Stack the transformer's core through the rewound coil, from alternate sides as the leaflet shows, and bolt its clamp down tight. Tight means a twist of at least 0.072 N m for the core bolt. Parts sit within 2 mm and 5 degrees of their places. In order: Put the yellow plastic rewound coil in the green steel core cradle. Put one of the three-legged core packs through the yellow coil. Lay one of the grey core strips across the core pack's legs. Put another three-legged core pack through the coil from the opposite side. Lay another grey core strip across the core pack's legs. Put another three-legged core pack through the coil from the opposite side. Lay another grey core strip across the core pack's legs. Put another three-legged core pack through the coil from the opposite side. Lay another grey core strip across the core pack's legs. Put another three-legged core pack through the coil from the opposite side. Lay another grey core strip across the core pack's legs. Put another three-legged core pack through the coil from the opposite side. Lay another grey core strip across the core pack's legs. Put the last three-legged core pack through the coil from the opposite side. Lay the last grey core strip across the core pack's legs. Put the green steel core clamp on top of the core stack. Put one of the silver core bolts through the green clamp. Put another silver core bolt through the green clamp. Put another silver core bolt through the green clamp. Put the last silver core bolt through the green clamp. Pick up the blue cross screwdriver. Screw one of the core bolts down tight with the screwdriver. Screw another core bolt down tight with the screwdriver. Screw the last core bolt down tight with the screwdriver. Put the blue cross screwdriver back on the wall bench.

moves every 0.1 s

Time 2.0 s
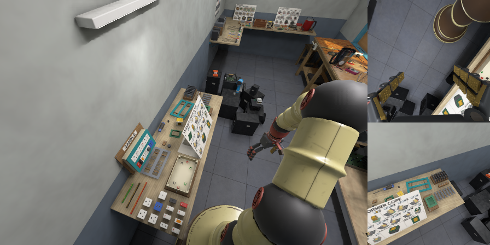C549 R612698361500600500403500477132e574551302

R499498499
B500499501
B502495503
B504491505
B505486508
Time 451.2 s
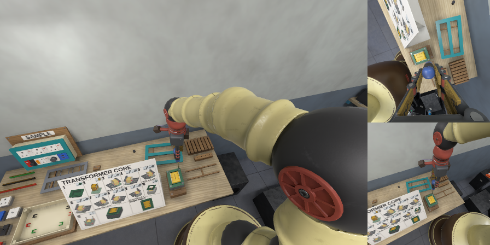C549 R494658343500600500493500600031e538533265

R502498499500446500500
R502498499500445500500
R502498499500445500500
R501498499500446500500
R501498499500446500500
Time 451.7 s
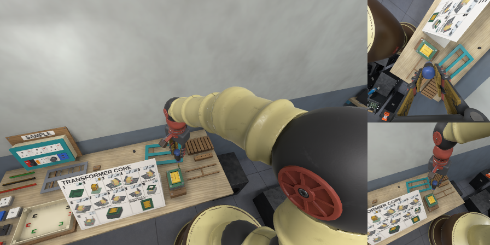C549 R494658342500600500414500550031e538533266

R501498500500445500500
R502498500500445500500
R502499500500446500500
R502499499500446500500
R501499499500446500500
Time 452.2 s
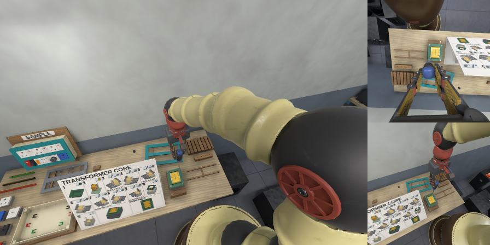C549 R494658342500600500410500456031e538533266

R501498499500445500500
R501498499500445500500
R501498499500445500500
R501498499500446500500
R501498500500446500500
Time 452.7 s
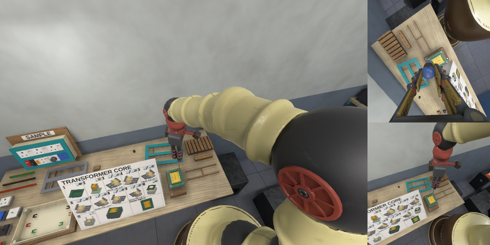C549 R494658342501600500487500401031e538533266

R501499500500446500500
R501499499500445500500
R501498499500445500500
R502498499500446500500
R502499499500449500500
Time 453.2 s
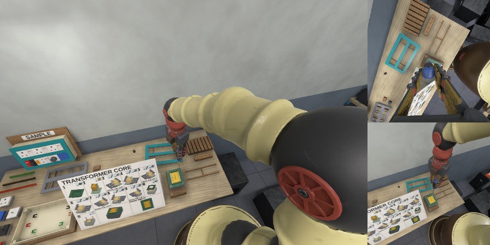C549 R495658343501600500575500433031e538533266

R501501499500467501500
R501503499
R502504499500498500500
R502504499500502500500
R502502499500517500500
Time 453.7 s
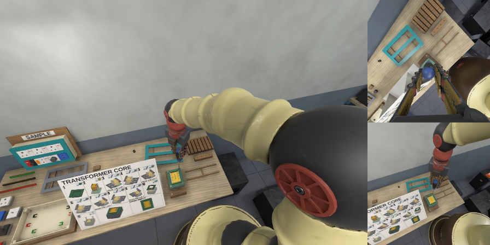C549 R494660343500600500585500447031e538533266

R502502499500533500500
R501503499500541500500
R501503499500543500500
R501503499500543500500
R502503499500543500500
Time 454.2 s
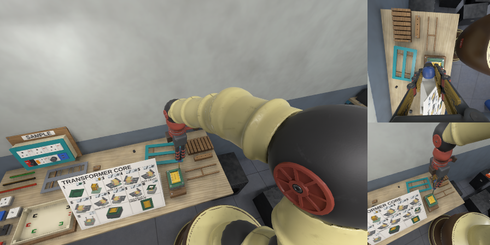C549 R494660343500600500529500404031e537533267

R502503499500543500500
R501503499500541500500
R501503499500527500500
hold
hold
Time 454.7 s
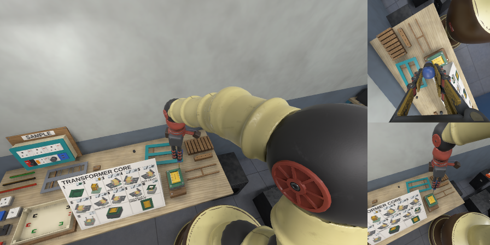C549 R494660343500600499483499401031e537533267

hold
R501503498501520500500
R501503499501539500500
R502503499500548500500
R502503500500549500500
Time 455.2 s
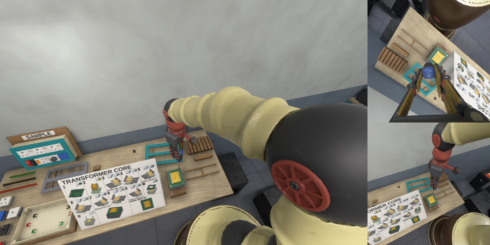C549 R494660343500600499436500423031e537533268

R502503499501550500500
R502503498501550500500
R502503498501549500500
R502503499501549500500
R501503499500550500500
